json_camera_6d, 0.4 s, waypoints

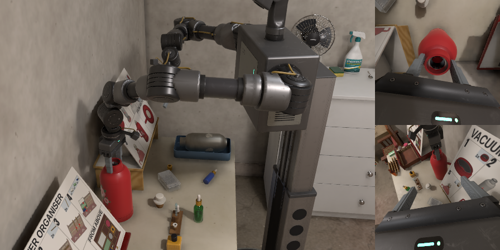R -141 -94 1617, -35 88 -31, -90 -23 36, 110. L -267 144 1481, -2 86 50, -33 47 -82, 61. Base. Camera 1955, 1 -87 -50
{"right": {"position": [-0.141, -0.094, 1.617], "rotation": [-0.248, -0.410, -0.878, -0.902, -0.233, 0.364], "gripper": 0.110}, "left": {"position": [-0.267, 0.144, 1.481], "rotation": [0.943, 0.186, -0.274, -0.331, 0.469, -0.819], "gripper": 0.061}, "base": [0.000, 0.000, 0.000]}

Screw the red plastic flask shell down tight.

{"right": {"position": [-0.139, -0.093, 1.618], "rotation": [-0.247, -0.411, -0.878, -0.902, -0.234, 0.363], "gripper": 0.110}, "left": {"position": [-0.267, 0.163, 1.492], "rotation": [0.938, 0.183, -0.295, -0.347, 0.465, -0.814], "gripper": 0.051}, "base": [0.000, 0.000, 0.000]}
